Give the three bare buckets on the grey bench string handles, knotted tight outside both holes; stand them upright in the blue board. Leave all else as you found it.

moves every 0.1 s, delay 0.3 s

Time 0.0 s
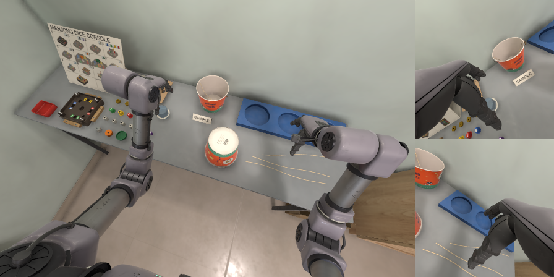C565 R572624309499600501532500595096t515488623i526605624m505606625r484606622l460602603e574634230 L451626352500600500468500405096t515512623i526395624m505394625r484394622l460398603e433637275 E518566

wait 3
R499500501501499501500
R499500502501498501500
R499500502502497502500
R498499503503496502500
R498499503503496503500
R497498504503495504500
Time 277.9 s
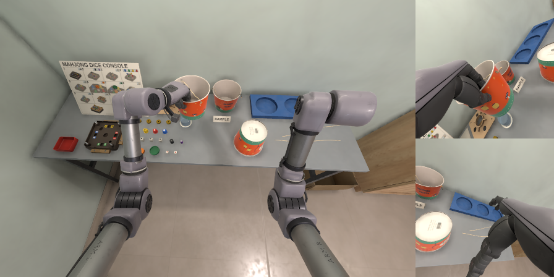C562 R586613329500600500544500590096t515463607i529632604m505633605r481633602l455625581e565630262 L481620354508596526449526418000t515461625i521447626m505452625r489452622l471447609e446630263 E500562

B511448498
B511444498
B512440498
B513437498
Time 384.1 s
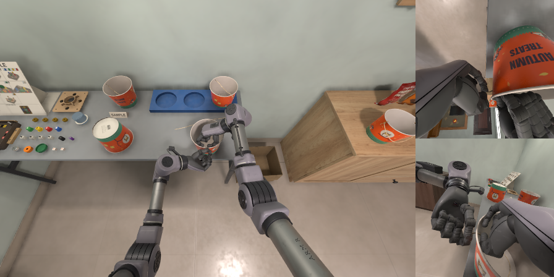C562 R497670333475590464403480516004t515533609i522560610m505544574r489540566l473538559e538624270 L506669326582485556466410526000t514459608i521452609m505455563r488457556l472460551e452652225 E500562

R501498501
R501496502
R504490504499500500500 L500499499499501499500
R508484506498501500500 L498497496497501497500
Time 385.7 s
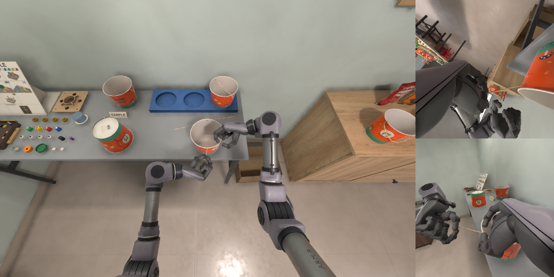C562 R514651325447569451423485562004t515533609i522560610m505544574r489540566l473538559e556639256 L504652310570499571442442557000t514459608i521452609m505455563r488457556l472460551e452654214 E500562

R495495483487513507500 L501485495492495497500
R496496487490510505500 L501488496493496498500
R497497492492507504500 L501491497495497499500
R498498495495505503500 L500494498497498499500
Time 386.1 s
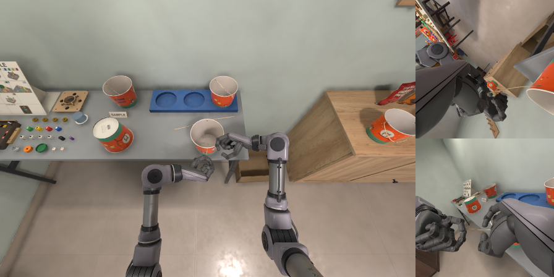C562 R512647313425548454446497584004t515533609i522560610m505544574r489540566l473538559e559650235 L505643306562511577433457560000t514459608i521452609m505455563r488457556l472460551e455654212 E500562

R499499498497503501500 L500497499
R499500499
hold
hold
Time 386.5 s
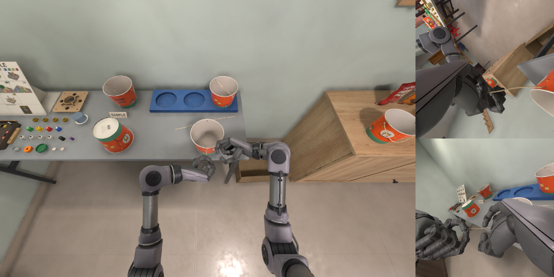C562 R511645309419540458455503589004t515533609i522560610m505544574r489540566l473538559e559651230 L505640305559515579429463560000t514459608i521452609m505455563r488457556l472460551e456654211 E500562

hold
hold
hold
hold
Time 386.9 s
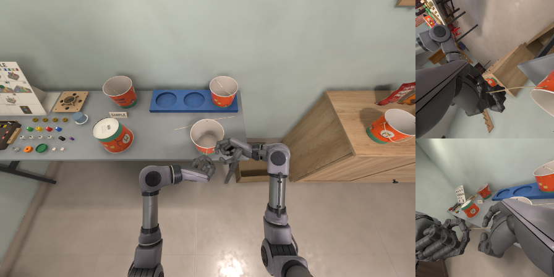C562 R511646309419540458456504590004t515533609i522560610m505544574r489540566l473538559e558651230 L505640305559514579429463560000t514459608i521452609m505455563r488457556l472460551e456654211 E500562

R498499500502497501500
R494498500505493502500
R489496501508488504500
R485495501510484505500
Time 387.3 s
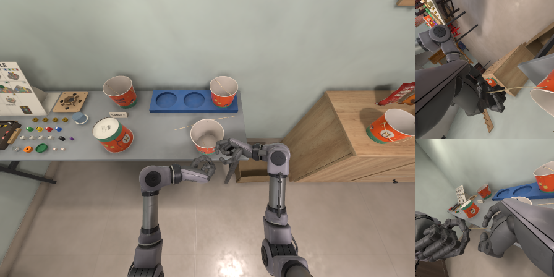C562 R511646309419540458455504589004t515533609i522560610m505544574r489540566l473538559e558651231 L505640305559514579429463560000t514459608i521452609m505455563r488457556l472460551e456654211 E500562

R484496500510485504500
R485499498508488503500
R487502495505493502500
R490504494
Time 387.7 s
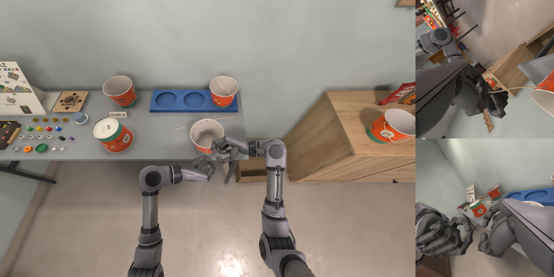C562 R507644309424541449442492581004t515533609i522560610m505544574r489540566l473538559e556649236 L505640305559514579429463560000t514459608i521452609m505455563r488457556l472460551e456653211 E500562

R493504494
R495503496
hold
hold
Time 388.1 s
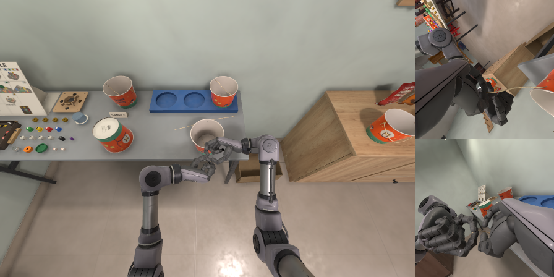C562 R501645307429543444433484573004t515533609i522560610m505544574r489540566l473538559e551648237 L505640305559514579429463560000t514459608i521452609m505455563r488457556l472460551e456654211 E500562

hold
R499501499
R498501499
R498501499
hold
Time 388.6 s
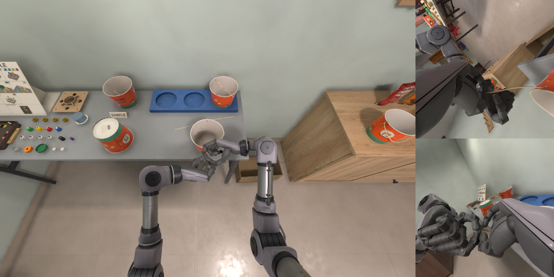C562 R500645306429543444433484573004t515533609i522560610m505544574r489540566l473538559e550649237 L505640305559514579429463560000t514459608i521452609m505455563r488457556l472460551e456654211 E500562

hold
hold
Rt500504500i500496500
Rt500505500i499494500
hold
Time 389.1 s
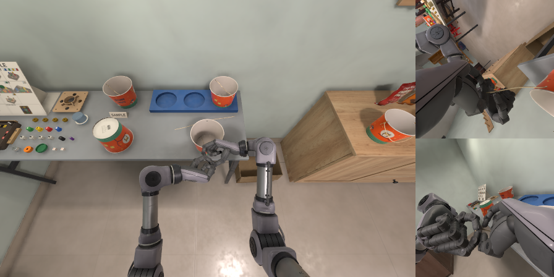C562 R499646306429543444434484573004t515533609i522560610m505544574r489540566l473538559e549649237 L505640305559514579429463560000t514459608i521452609m505455563r488457556l472460551e456654211 E500562

Rt500504499i499494499
Ri499495499
Rt500503500i500495499
Rt500503500i500495499
Rt500504500
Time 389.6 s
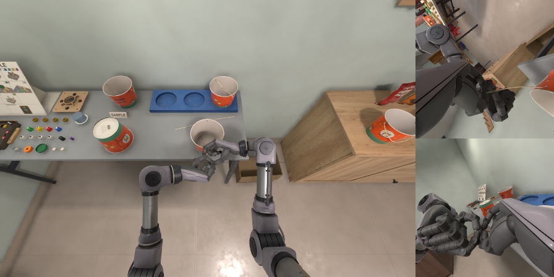C562 R500646306429543444434484573000t515538609i521554610m505544574r489540566l473538559e549649237 L505640305559514579429463560000t514459608i521452609m505455563r488457556l472460551e456654211 E500562

Rt500505500i500496499
hold
Rt501502498i500498498
Rt501505497i500494496m500500498r500500498l500500499
Rt501506496m500500497r500500497l500500497
Rm500500497
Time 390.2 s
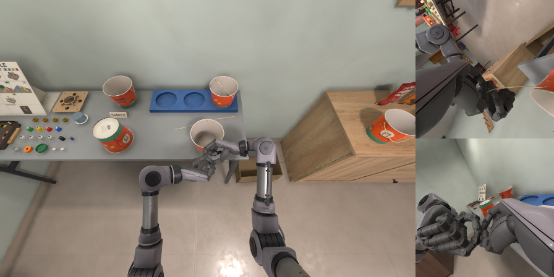C562 R500646306429543444434484573000t515540610i521550610m505544574r489540566l473538559e549649237 L505640305559514579429463560000t514459608i521452609m505455563r488457556l472460551e456654211 E500562

Rm500500497r500500497 Lt502496497i500503496m500500501r500501502l500500501
Rm500500497r500500497l500500498 Lt502502499i501496499m500501506r500502506l500501504
Rm500500497l500500498 Lt502508500i501489500m500501509l501502508
Rm500500497r500500497l500500498 Lt501509501i501489501m500499507r500503507
Rm500500497l500500498 Lt501508501i501490501m500500506r500501505l500501505
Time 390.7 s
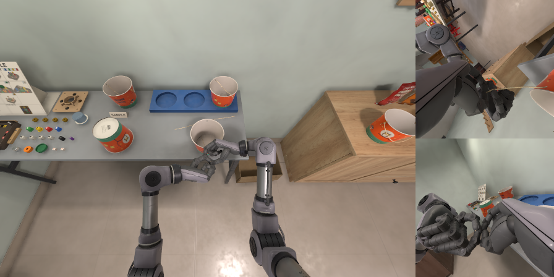C562 R500646306429543444434484573000t515541609i521549610m505544571r489540563l473538557e549649237 L505640305559514579429463560000t514459608i521452609m505455563r488457556l472460551e456653211 E500562

Rm500500497r500501498l500501498 Lt500503500i500496501r500501504
Li500499500
Rm500501498r500501499 Li500501500r500500501
Rr500501499l500501499
